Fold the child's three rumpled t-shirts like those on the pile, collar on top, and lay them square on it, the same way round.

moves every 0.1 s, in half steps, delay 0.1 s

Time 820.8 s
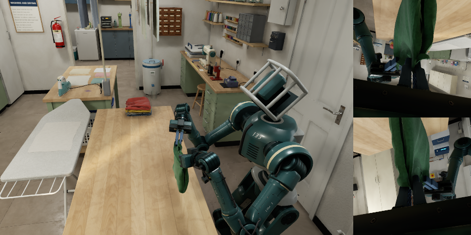C527 R506661490490546412599505491006e543702556 L510661468457546578411494455005e569697403

R500454500e498454502 L500452500e498454500
R500446502e494450499 L500446500e494450499
R500450502e496454499 L500450498e496452499
R500456500e500458500 L500456500e498456500
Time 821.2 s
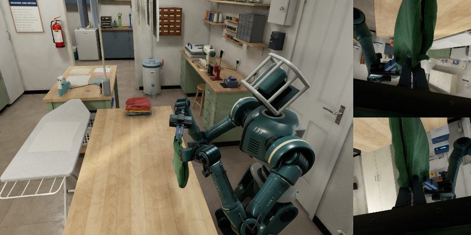C527 R506652490490547412599505491006e542693556 L510652468457546577411494454005e568689403

R500460500e502460500 L500460498e502460500
R500466500e506464501 L500466498e506464501
R500480502e510478503 L500480500e508476499
hold
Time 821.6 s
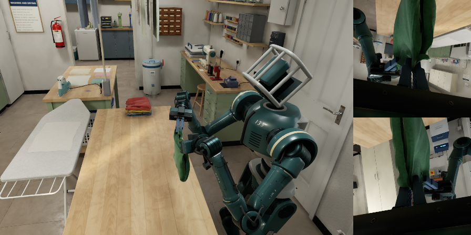C527 R506643490490547412599505491006e542684556 L510643468457547577411494455005e568680403

hold
R498500500 L500500498
hold
hold
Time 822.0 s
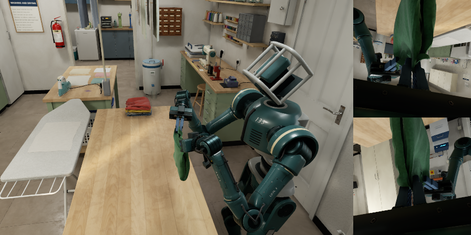C527 R506642490490546412599505491006e543684557 L510643468457546578411494455005e569679403

hold
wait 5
B500499500
B500498500
L500500500 B501496500
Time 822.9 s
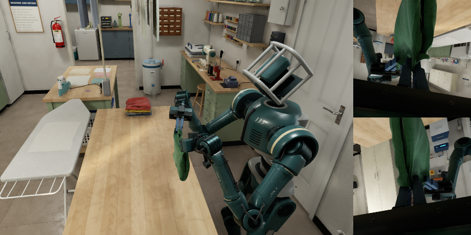C527 R506642490490547412599505491006e543683557 L510643468457546577411494455005e569679403

B501495500
B500493500
B500491500
B500490500
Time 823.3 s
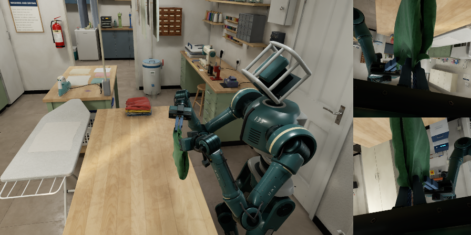C527 R505642493490547412599505491006e543683559 L510643471457546578411494455005e569679405

B501489500
B501487501
B501486501
B501485500
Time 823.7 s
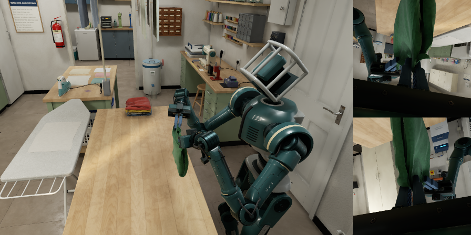C527 R504642497490547412599505491006e542683563 L509643476457546577411494454005e568679410

B501483500
B501481500
B501480500
B501479500
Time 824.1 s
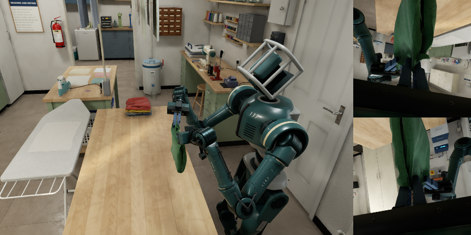C527 R503642505490547412599505491006e540683570 L507643483457546577411494454005e566679417

B501478501
B501476501
B501475501
B501474500
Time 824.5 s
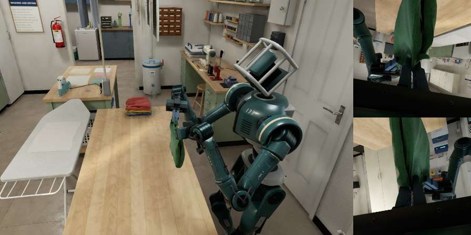C527 R501642514490547412600505491006e538683580 L505643492457546577411494454005e565679426

B501473500
B502471500
B502470501
B502470501
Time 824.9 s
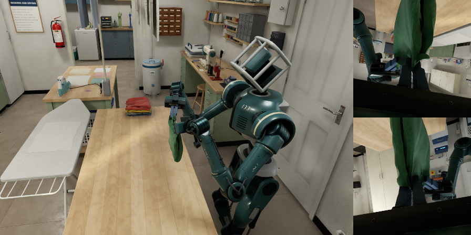C527 R499642526490547412600505491006e536683591 L503643504457546577411494454005e563679438

B501468501
B502467500
B502466500
B502466501
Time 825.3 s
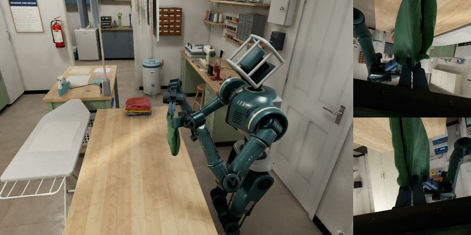C527 R496642539490546412600505492006e533683604 L500642517457546577411494454005e560679451

B502465501
B502464501
B502463500
B502462501
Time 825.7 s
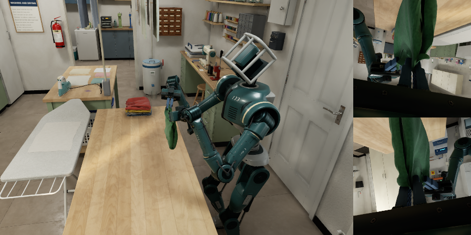C527 R493642553491547412600505492006e530683618 L497643532456546577412494454005e557679465

B502462501
B502461501
B502460500
B502460500
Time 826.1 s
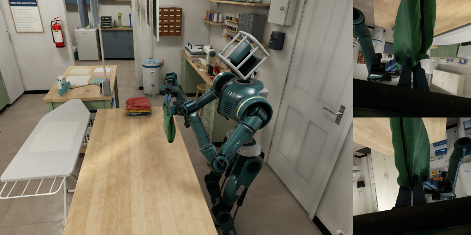C527 R490642569491547412600505492006e526683634 L494643548456546577412494454005e554679481

B502460501
B502459501
B502459501
B502459501
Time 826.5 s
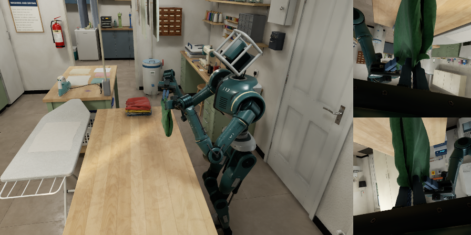C527 R486642588491547412600505492006e522683655 L490643567456546577412494453005e550679502

B502459501
B502458500
B502457500
B502458501
